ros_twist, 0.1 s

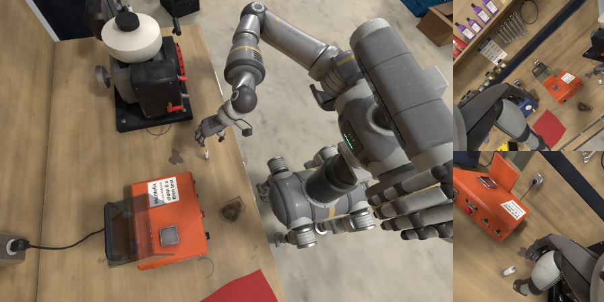R 555 -156 141, 0 0 -100, 100 0 0, 46, tips 13 10 104, 18 69 105, 3 68 105, -10 69 102, -23 71 92. L 384 197 574, 0 0 -100, -100 0 0, 81, tips 13 10 103, 18 -89 104, 3 -89 105, -11 -90 102, -24 -88 86. Camera 632 211 837, -15 -42 -90, -97 25 5

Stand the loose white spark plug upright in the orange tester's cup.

right_twist: {linear: {x: 0.050, y: -0.011, z: -0.100}, angular: {x: -0.01, y: 0.04, z: 0.09}}
right_gripper: {position: 0.046}
right_thumb: {thumb_x: 0.000, thumb_y: 0.000, thumb_z: 0.000}
right_index: {index_x: 0.000, index_y: 0.000, index_z: 0.000}
right_middle: {middle_x: 0.000, middle_y: 0.000, middle_z: 0.000}
right_ring: {ring_x: 0.000, ring_y: 0.000, ring_z: 0.000}
right_little: {little_x: 0.000, little_y: 0.000, little_z: 0.000}
left_twist: {linear: {x: 0.000, y: 0.000, z: 0.000}, angular: {x: 0.00, y: 0.00, z: 0.00}}
left_gripper: {position: 0.081}
left_thumb: {thumb_x: 0.000, thumb_y: 0.000, thumb_z: 0.000}
left_index: {index_x: 0.000, index_y: 0.000, index_z: 0.000}
left_middle: {middle_x: 0.000, middle_y: 0.000, middle_z: 0.000}
left_ring: {ring_x: 0.000, ring_y: 0.000, ring_z: 0.000}
left_little: {little_x: 0.000, little_y: 0.000, little_z: 0.000}
